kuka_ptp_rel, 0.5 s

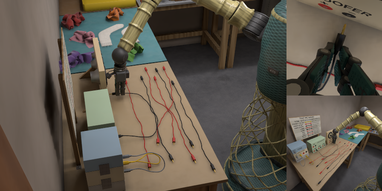R joints 134 48 6 93 -59 -44 36, 726 -588 45, 6 -4 -100, -41 -91 1, 13. Torso joints 622. Base. Camera 1555 804 1193, -47 -66 -59, -80 60 -3

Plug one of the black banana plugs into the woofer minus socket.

PTP_REL {A1 -1.41, A2 -0.61, A3 0.69, A4 -2.08, A5 0.31, A6 0.68, A7 -0.92}
GRIP(0.0)
